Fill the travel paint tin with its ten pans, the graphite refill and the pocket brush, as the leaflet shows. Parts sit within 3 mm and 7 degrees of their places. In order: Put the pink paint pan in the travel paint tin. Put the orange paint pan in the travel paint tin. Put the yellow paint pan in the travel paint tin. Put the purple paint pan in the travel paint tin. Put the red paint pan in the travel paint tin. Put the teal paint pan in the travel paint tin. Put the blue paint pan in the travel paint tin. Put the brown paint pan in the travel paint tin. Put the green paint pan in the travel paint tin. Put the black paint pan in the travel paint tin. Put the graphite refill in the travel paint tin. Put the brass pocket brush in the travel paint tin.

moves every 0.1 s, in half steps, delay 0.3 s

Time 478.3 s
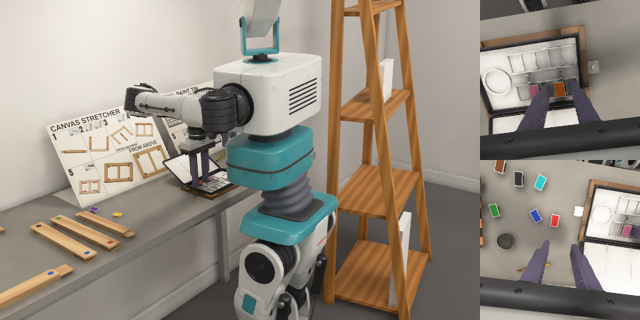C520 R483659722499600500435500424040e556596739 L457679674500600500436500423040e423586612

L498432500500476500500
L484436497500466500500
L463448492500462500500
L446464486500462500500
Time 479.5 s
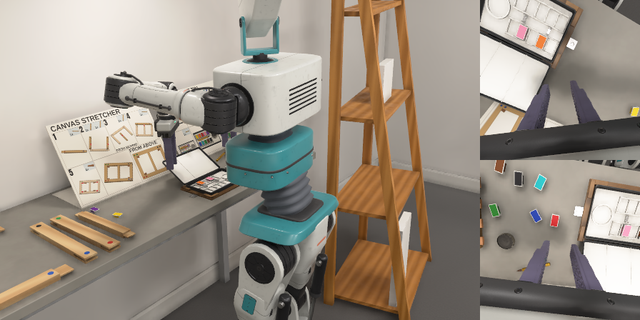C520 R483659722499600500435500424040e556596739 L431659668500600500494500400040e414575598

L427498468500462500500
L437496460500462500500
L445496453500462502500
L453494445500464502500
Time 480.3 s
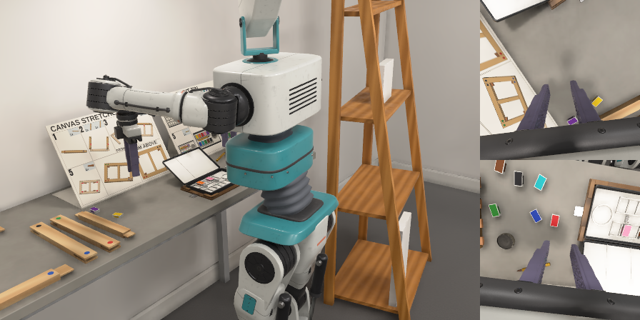C520 R483659722499600500435499424040e556596739 L402657651500600500550500413040e407573580

L479498428500462500500
L482504433500462500500e502494437
L483512437498462500500e503498447
L486530452498462500500e502510464
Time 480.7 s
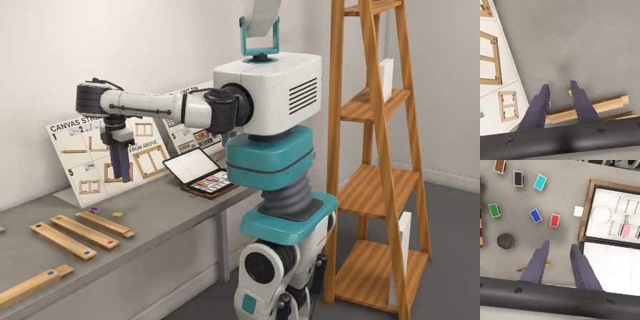C520 R483659722499600500435499424040e556596739 L396656635500600501573500431040e405572564

L492556472498462500500e499520485
L497566487500468500500e497524503
L499562496500480500500
L500548498500490500500
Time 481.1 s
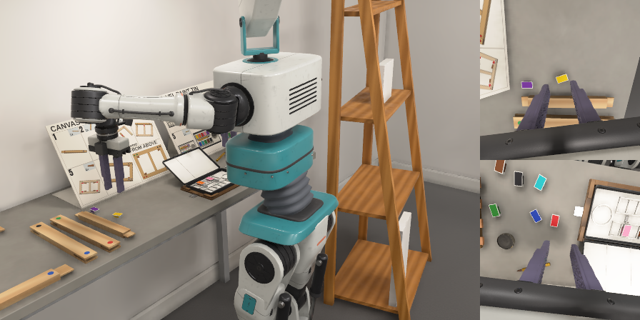C520 R483659722499600500435500424040e556596739 L393661623500600500589500455040e405572552

L502532500500496500500
L500516500
hold
hold
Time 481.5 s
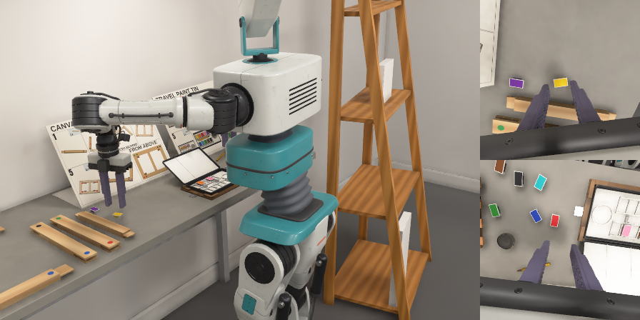C520 R483659722499600500435500424040e556596739 L393673621500600500595500468040e405577553

L500500500
hold
L500506500500500500504
L500514500
L502522500
L502524500
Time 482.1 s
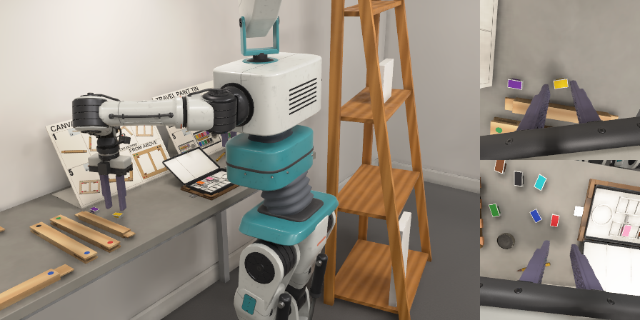C520 R483659722499600500435500424040e556596739 L393674622500600500595500468040e405578554

L502524500
L500518500
L500512498
hold
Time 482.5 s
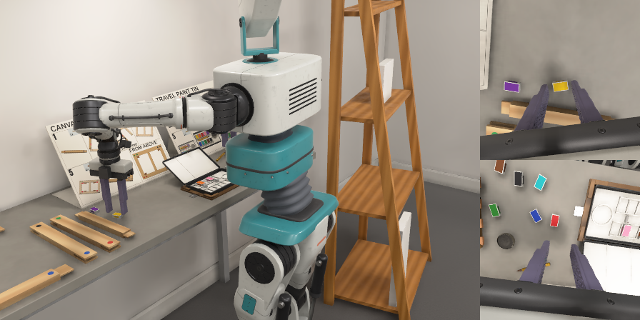C520 R483659722499600500435500424040e556596739 L393679622500600500595500468044e405580555

hold
hold
L500500502500500500481
hold
